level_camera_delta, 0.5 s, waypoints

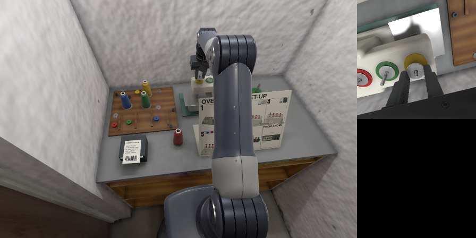R 110 598 706, -2 99 13, -99 0 -14, 27. Base. Head -7 54. Camera 818, 0 81 59, 100 0 0

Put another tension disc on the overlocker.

R499514499500500500473 B500500500 E500500
